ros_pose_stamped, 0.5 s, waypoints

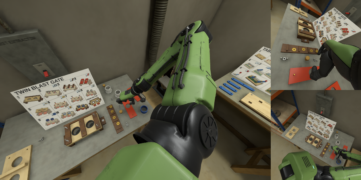R 359 -255 107, 0 3 -100, 78 63 2, 29, tips 16 17 107, 16 78 107, 6 44 74, -10 40 66. Base. Head -49 52. Camera 100 -57 670, 41 -47 -78, -75 -66 0
pose: {position: {x: 0.3592, y: -0.2548, z: 0.1069}, orientation: {x: -0.430, y: -0.903, z: -0.014, w: 0.006}}
gripper: {position: 0.0291}
thumb: {thumb_x: 0.0158, thumb_y: 0.0167, thumb_z: 0.1071}
index: {index_x: 0.0162, index_y: 0.0776, index_z: 0.1073}
middle: {middle_x: 0.0057, middle_y: 0.0439, middle_z: 0.0737}
ring: {ring_x: -0.0099, ring_y: 0.0403, ring_z: 0.0659}
base: {forward: 0.0000, left: 0.0000, turn_left: 0.000}
head: {pan: -0.849, tilt: 0.900}

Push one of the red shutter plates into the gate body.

pose: {position: {x: 0.3615, y: -0.2609, z: 0.1039}, orientation: {x: -0.402, y: -0.916, z: -0.014, w: 0.005}}
gripper: {position: 0.0110}
thumb: {thumb_x: 0.0178, thumb_y: 0.0297, thumb_z: 0.1061}
index: {index_x: 0.0171, index_y: 0.0651, index_z: 0.1073}
middle: {middle_x: 0.0057, middle_y: 0.0439, middle_z: 0.0738}
ring: {ring_x: -0.0099, ring_y: 0.0404, ring_z: 0.0654}
base: {forward: 0.0000, left: 0.0000, turn_left: 0.001}
